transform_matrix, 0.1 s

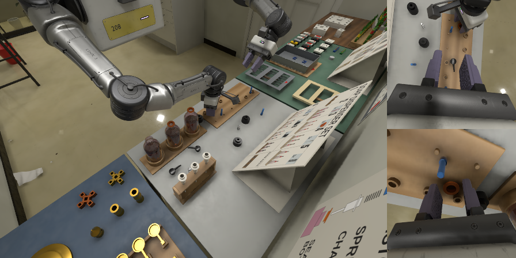R 419 110 33, 0 0 -100, 50 -87 0, 36. L 470 270 206, -5 -70 -71, -100 7 0, 32. Base. Camera 789 -329 608, -47 41 -78, 69 73 -3
right matrix: 0.866 0.499 0.005 0.419 0.499 -0.867 0.004 0.110 0.006 -0.001 -1.000 0.033; gripper: 0.036
left matrix: -0.047 -0.998 -0.046 0.470 -0.707 0.066 -0.704 0.270 0.706 0.000 -0.708 0.206; gripper: 0.032
base: 0.000 0.000 0.000

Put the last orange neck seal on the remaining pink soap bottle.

right matrix: 0.866 0.499 0.005 0.418 0.499 -0.866 0.005 0.111 0.006 -0.002 -1.000 0.028
left matrix: -0.047 -0.998 -0.046 0.470 -0.707 0.066 -0.704 0.270 0.706 -0.001 -0.708 0.206
